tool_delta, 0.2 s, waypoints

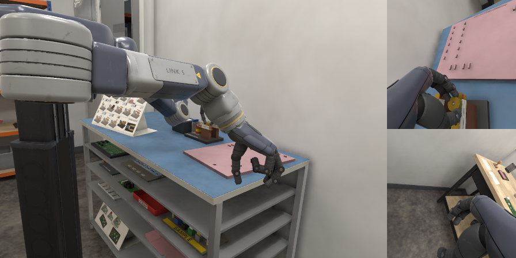R 143 253 553, 0 100 0, 100 -1 -3, 49, tips 15 14 125, 24 79 126, 6 78 125, -10 40 66, -21 40 60. L 90 315 1381, 1 100 -1, -94 1 34, 18, tips 15 -31 123, 24 -64 125, 6 -64 125, -10 -43 56, -22 -42 51. Base. Camera 428, 1 25 97, 100 -4 0

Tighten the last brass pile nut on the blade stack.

R500500500500500500501t500500500m500499500r500500500l499500499 L499500499500500490487t500501500i500499500m500499500r500501500l500501500 B500500500
